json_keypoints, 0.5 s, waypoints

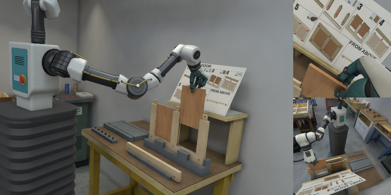R 537 -574 421, 3 12 -99, 98 -21 0, 2, tips 16 37 124, 25 54 126, 6 53 124, -10 42 56, -22 42 51. Base. Camera -659 -1119 607, 80 57 -19, 59 -80 8
{"arm": {"points": [533.2, -589.0, 540.3, 526.1, -571.8, 421.2, 547.5, -576.4, 421.3], "thumb": [15.6, 36.6, 124.0], "index": [24.7, 54.1, 125.8], "middle": [6.2, 53.0, 123.9], "ring": [-10.1, 42.5, 56.0], "little": [-21.9, 41.6, 51.2]}, "base": [0.0, 0.0, 0.000]}

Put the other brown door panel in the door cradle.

{"arm": {"points": [531.6, -588.3, 444.5, 524.3, -571.5, 325.5, 543.8, -575.8, 325.4], "thumb": [18.0, 46.8, 120.6], "index": [23.3, 49.6, 124.2], "middle": [6.2, 49.0, 121.9], "ring": [-10.6, 42.0, 56.5], "little": [-21.2, 40.8, 51.8]}, "base": [-0.1, -0.1, 0.000]}
